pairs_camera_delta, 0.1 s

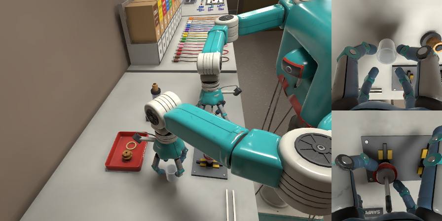R 175 24 752, 17 81 56, -83 43 -36, 38, tips 0 -26 111, 87 0 116, 0 25 111, -87 0 116. L 17 164 595, 10 78 62, -53 -49 69, 47, tips 0 31 123, 30 0 123, 0 -30 123, -32 0 124. Base. Camera 564, -10 -77 -63

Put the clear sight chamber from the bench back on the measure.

R: position x=+0 y=+0 z=+0 grip=+10 thumb thumb_x=+0 thumb_y=-5 thumb_z=+0 index index_x=+5 index_y=+0 index_z=-4 middle middle_x=+0 middle_y=+6 middle_z=+0 ring ring_x=-5 ring_y=+0 ring_z=-4 | L: grip=+1 thumb thumb_x=+0 thumb_y=+0 thumb_z=+0 index index_x=+0 index_y=+0 index_z=+0 middle middle_x=+0 middle_y=+1 middle_z=+0 ring ring_x=+0 ring_y=+0 ring_z=+0 | base forward=+0 left=+0 turn_left=+0.0
